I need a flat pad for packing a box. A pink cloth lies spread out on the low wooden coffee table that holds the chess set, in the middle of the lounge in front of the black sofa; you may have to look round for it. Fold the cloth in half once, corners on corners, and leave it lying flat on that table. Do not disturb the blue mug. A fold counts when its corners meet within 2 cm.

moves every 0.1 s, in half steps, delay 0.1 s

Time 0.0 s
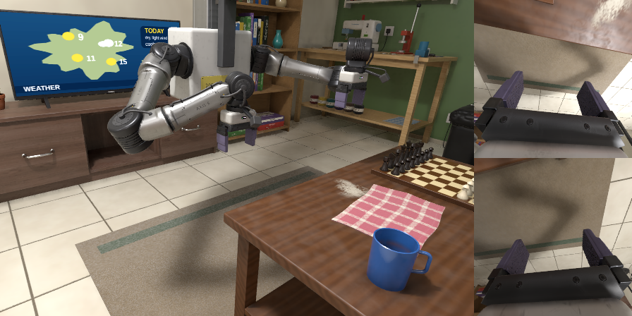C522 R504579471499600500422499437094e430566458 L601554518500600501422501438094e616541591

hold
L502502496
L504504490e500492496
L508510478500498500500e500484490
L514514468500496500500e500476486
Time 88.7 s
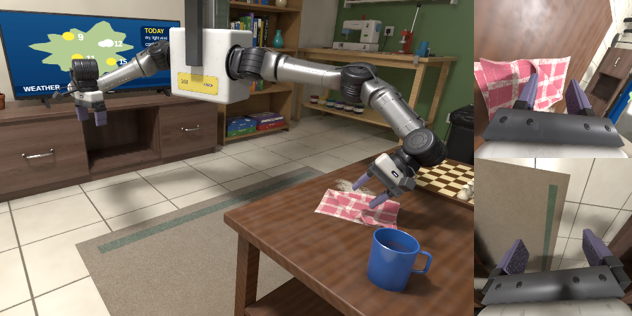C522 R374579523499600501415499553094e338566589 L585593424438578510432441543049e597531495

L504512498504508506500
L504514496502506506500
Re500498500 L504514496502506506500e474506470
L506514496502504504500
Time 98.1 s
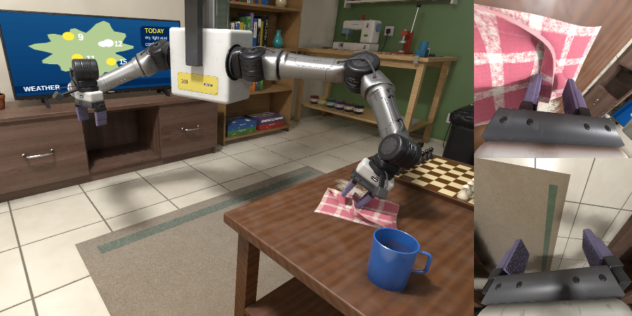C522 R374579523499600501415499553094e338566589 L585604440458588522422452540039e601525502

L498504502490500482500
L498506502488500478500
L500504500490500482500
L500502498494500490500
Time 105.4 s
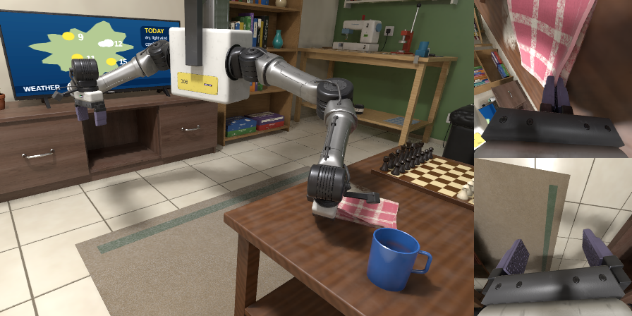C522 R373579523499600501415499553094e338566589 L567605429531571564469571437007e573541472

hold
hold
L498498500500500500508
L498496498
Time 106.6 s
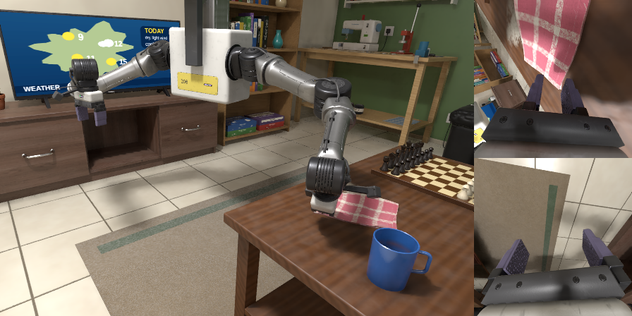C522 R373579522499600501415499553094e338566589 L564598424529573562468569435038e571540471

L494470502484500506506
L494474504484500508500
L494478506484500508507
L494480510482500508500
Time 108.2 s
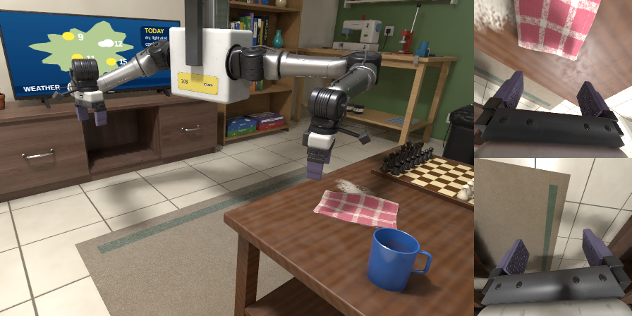C522 R374579523499600501415499553094e338566589 L560583442503600506456506410094e602522505

L498498510
hold
hold
hold
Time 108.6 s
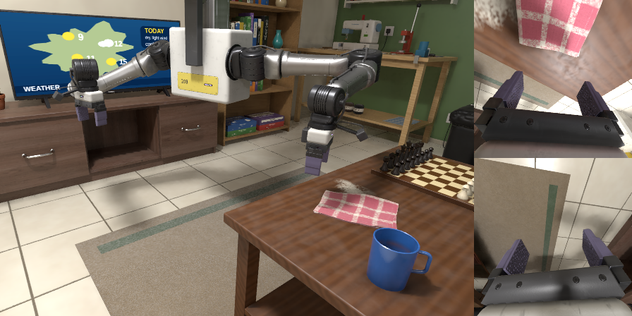C522 R373579522499600501415499553094e338566589 L559582445500600501456501410094e605520510

hold
L502502502
hold
hold
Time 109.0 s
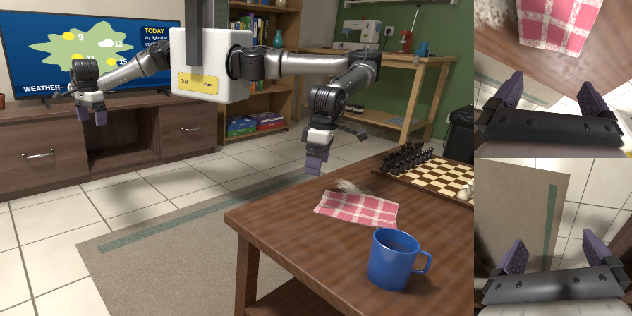C522 R374579523499600501415499553094e338566589 L559582445500600501456501410094e605520510

hold
L500500502
hold
L504502500500500500491
L512504500
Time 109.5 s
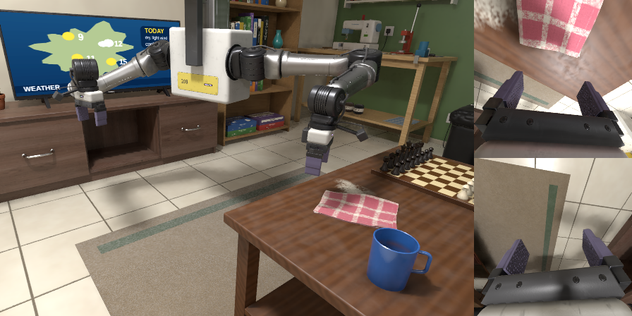C522 R374579523499600501415499553094e338566589 L559582445500600501456501410094e605520511

L522508500498502500479
L532510500
L544514500500500500464
L554516500
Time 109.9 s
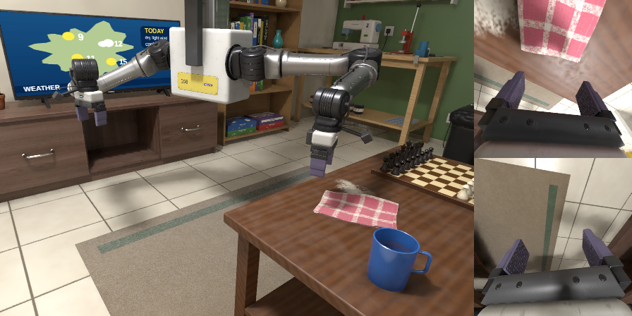C522 R373579523499600501415499553094e338566589 L564584445500600500455500411086e606520512

L560516500500500500465
L566518499
L572520501500500500468
L574520501
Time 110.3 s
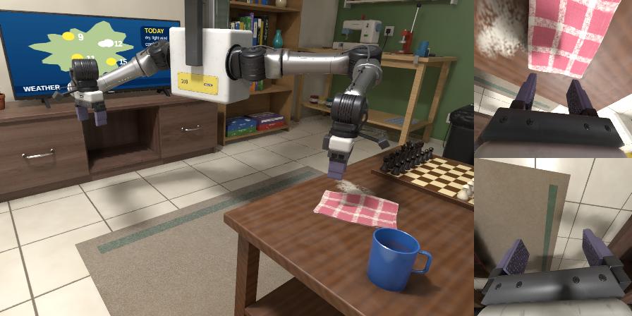C522 R374579523499600501415499553094e338566589 L576587445500600501455500411050e607518516

L570520501500500500472
L566522499
L562524500498500500484e504506512
L556524502
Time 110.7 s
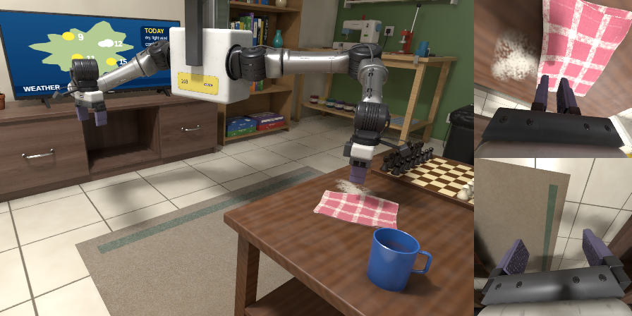C522 R374579523499600501415499553094e338566589 L591592445500600501455501411014e608517519

L544524504500500500495
L532524504
L518524502
L510526502
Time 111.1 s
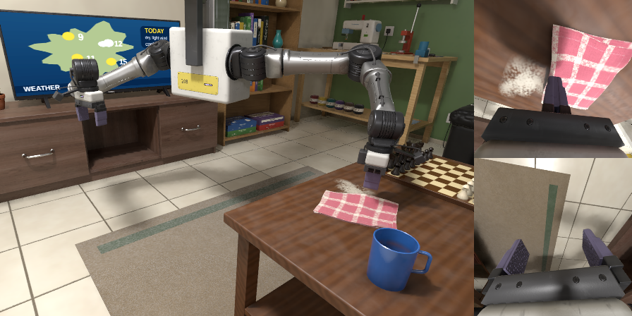C522 R374579523499600501415499553094e338566589 L600597445499600501455500411000e608518520

L504526502
L502526502
L502524502
L502520502
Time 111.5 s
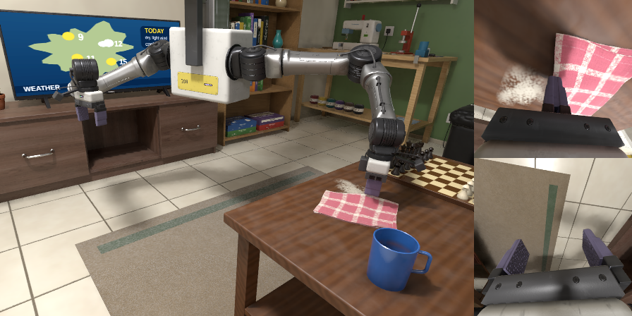C522 R374579523499600501415499553094e338566589 L602603446499600501455500411000e608519518

L502514502
L502512504
L502510504
hold
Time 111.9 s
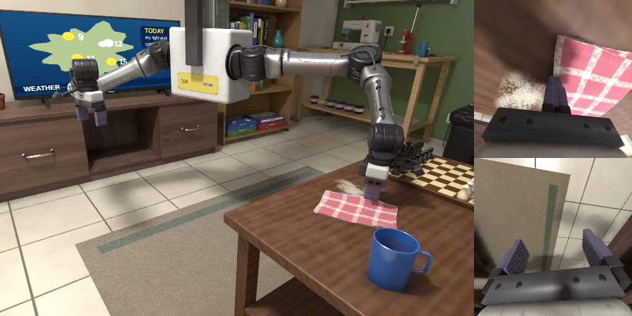C522 R374579523499600501415499553094e338566589 L602606446499600501455500411000e608520517

hold
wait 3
L500498500
hold
hold
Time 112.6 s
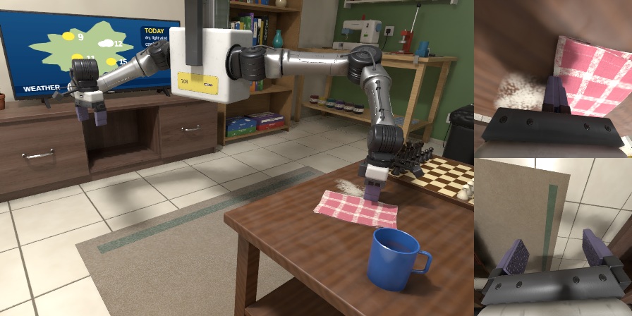C522 R374579523499600501415499553094e338566589 L602607447499600501455500411000e608520517

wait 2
L500502500
L500504502
hold
L500502500
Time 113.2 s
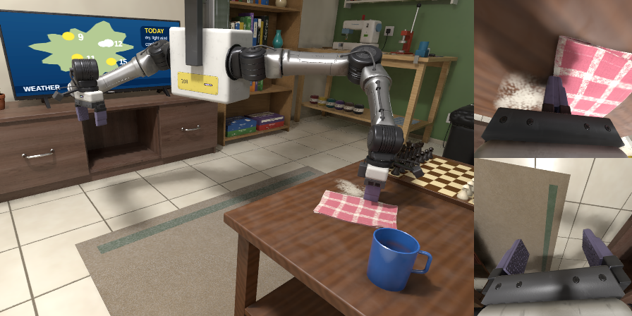C522 R374579523499600501415499553094e338566589 L602607447499600501455500411000e608520517

L500504500
L500504500
L500504500
L500504500
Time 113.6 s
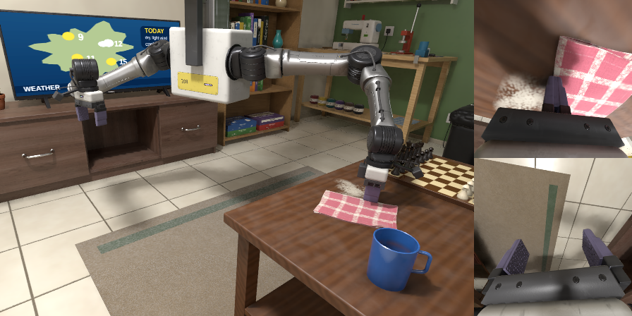C522 R374579523499600501415499553094e338566589 L602608447499600501455500411000e607520517

L500504500
L500504500
hold
L500500500
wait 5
L498492500
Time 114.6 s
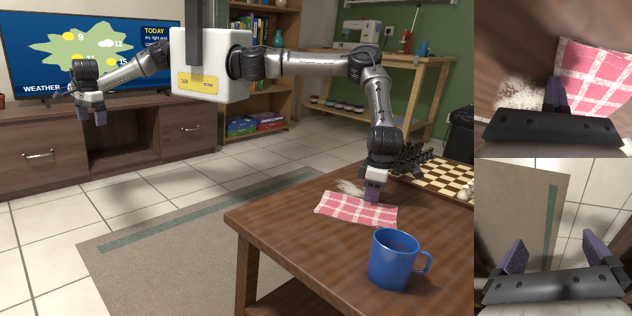C522 R374579523499600501415499553094e338566589 L603608447499600501455500411000e607520516

L498484500
L500478502
L500476502
L498474502
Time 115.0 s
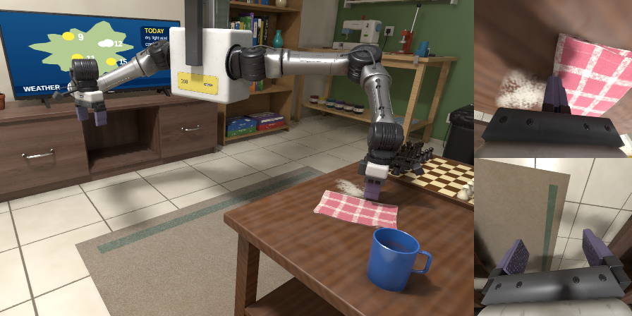C522 R374579523499600501415499553094e338566589 L602604447500600500455500411000e608519518

L494474502500500500514
L488472502500500500507
L484470502500500500515
L474466506
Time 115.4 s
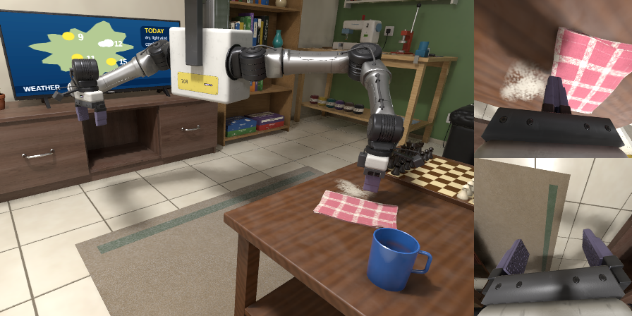C522 R374579523499600501415499553094e338566589 L600599447500600500455500411003e608518520

L464462508500500500522
L454458510
L448458512500500500540
L442458512500500500533e502498510
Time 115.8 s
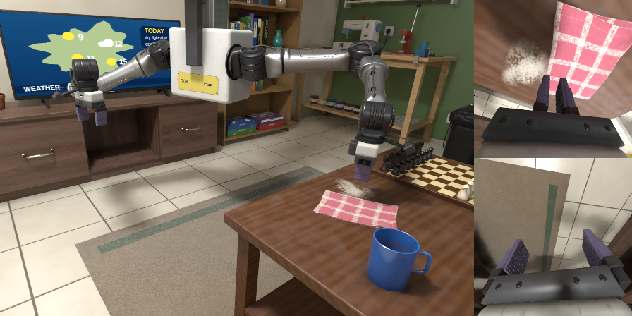C522 R374579523499600501415499553094e338566589 L593590449500600500455500411019e609515523

L438456514500500500540
L436456514500500500532
L436456516502500500538
L436458514
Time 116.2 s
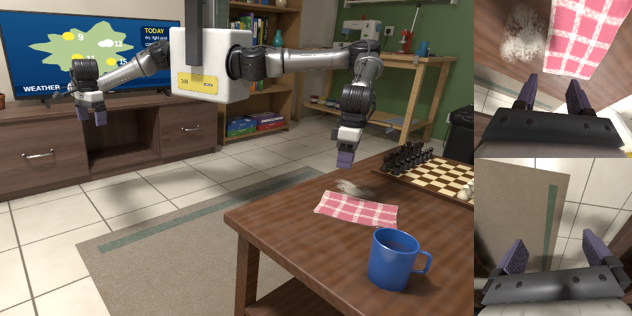C522 R374579523499600501415499553094e338566589 L580581452500600500455500411055e610514525

L440458512500500502531
L444462512
L450466512500500500517
L458470510e498510488
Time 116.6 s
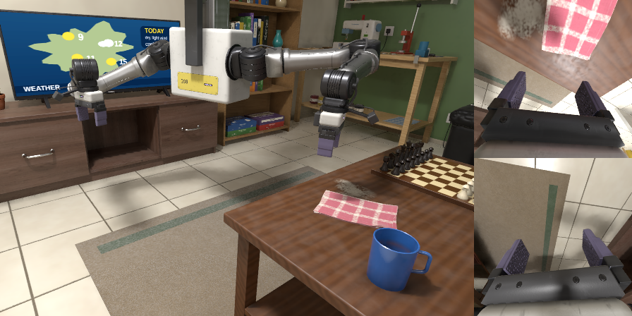C522 R374579523499600501415499553094e338566589 L567573455500600500455500411091e609513525

L464474506
L472480504
L480486504
L490490502
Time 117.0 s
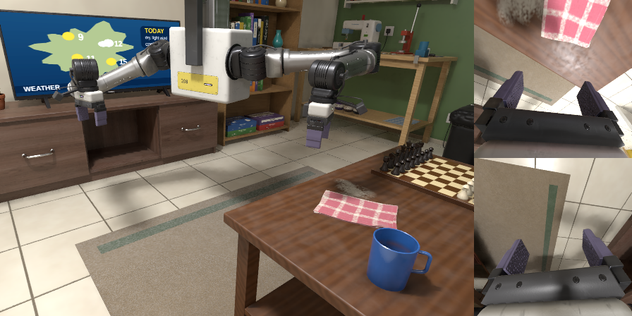C522 R374579523499600501415499553094e338566589 L560568457500600500455500411094e609514522

hold
L502500500
hold
hold
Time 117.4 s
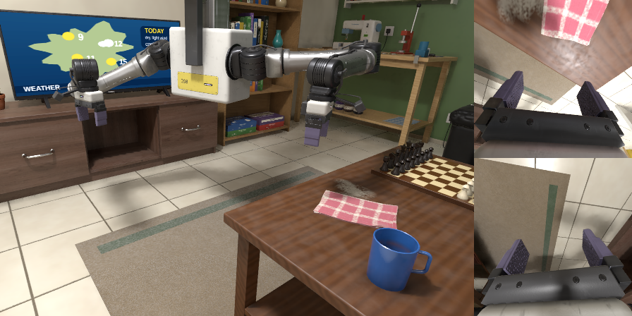C522 R374579523499600501415499553094e338566589 L560567457500600500455500411094e609514522

L500500500
hold
hold
hold
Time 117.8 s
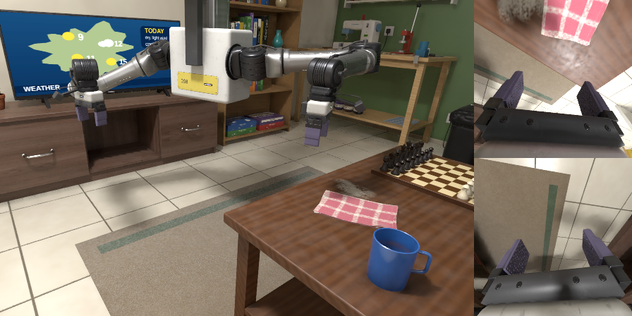C522 R374579523499600501415499553094e338566589 L560567457500600500455500411094e609514522

hold
hold
hold
hold
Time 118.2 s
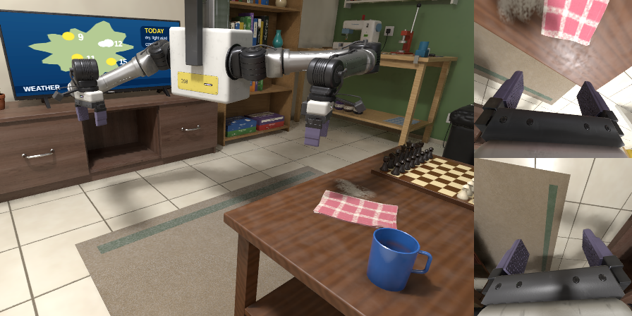C522 R374579523499600501415499553094e338566589 L560567457500600500455500411094e609514522

done
